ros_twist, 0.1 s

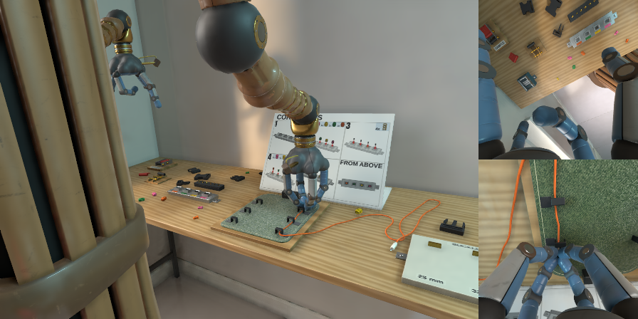R 512 -295 31, 0 0 -100, 89 47 0, 6, tips 0 -13 177, 11 1 176, 0 13 177, -13 -1 176. L 578 341 344, 0 0 -100, 0 -100 0, 195, tips 0 110 179, 144 0 159, 0 -110 179, 26 0 114. Base. Camera -325 -431 419, 89 36 -27, 36 -93 -8

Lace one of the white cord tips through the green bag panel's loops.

right_twist: {linear: {x: 0.002, y: -0.005, z: 0.007}, angular: {x: 0.00, y: 0.00, z: 0.00}}
right_gripper: {position: 0.001}
right_thumb: {thumb_x: 0.000, thumb_y: 0.000, thumb_z: 0.000}
right_index: {index_x: 0.000, index_y: 0.000, index_z: 0.000}
right_middle: {middle_x: 0.000, middle_y: 0.000, middle_z: 0.000}
right_ring: {ring_x: 0.000, ring_y: 0.000, ring_z: 0.000}
left_twist: {linear: {x: 0.000, y: 0.000, z: 0.000}, angular: {x: 0.00, y: 0.00, z: 0.00}}
left_gripper: {position: 0.195}
left_thumb: {thumb_x: 0.000, thumb_y: 0.000, thumb_z: 0.000}
left_index: {index_x: 0.000, index_y: 0.000, index_z: 0.000}
left_middle: {middle_x: 0.000, middle_y: 0.000, middle_z: 0.000}
left_ring: {ring_x: 0.000, ring_y: 0.000, ring_z: 0.000}
cmd_vel: {linear: {x: 0.000, y: 0.000}, angular: {z: 0.00}}
